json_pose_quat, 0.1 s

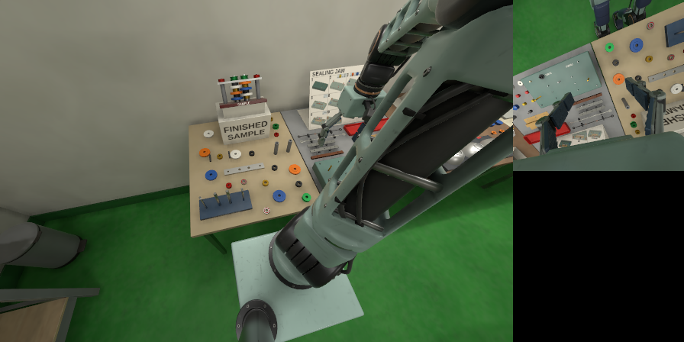R 330 -253 271, -1 0 -100, 10 99 0, 113. Base. Camera -11 119 704, 54 -13 -83, -23 -97 0
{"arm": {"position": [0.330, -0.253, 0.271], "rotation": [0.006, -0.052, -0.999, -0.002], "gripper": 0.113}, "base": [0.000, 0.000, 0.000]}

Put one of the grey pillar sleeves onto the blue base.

{"arm": {"position": [0.370, -0.238, 0.247], "rotation": [0.007, -0.195, -0.981, 0.002], "gripper": 0.074}}
